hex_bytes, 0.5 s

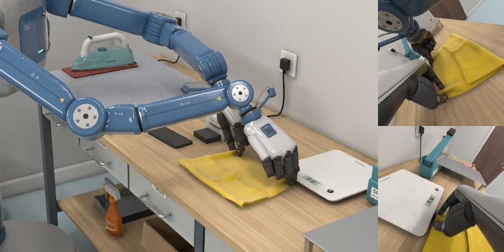R 295 839 1611, 23 97 13, 55 -2 -84, 8, tips 22 46 176, 22 88 178, 9 62 106, -14 57 94, -30 55 85. L 166 839 1797, 13 99 6, -56 2 83, 2, tips 21 -49 176, 22 -84 178, 9 -62 106, -14 -57 94, -30 -55 85. Camera 861, 1 39 92, 100 -2 0

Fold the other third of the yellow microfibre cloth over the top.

8067AB7FD800800800FFF7FE84F7FF81179C8058008008008008008008008008008017B4801800800800FFF8097BB807814867802800800800800800800800800800
